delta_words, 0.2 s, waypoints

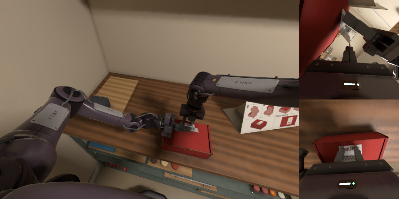R 207 571 353, -1 100 -5, 97 0 -22, 30. L 185 526 288, 97 2 -23, 13 -87 48, 0. Base. Head 16 47. Camera 1531, 0 73 68, 100 0 0

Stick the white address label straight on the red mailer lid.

R down 11 near 1 tipaway 0 L right 1 up 3 near 1 tipaway 0 close 1 B500500500 E499500
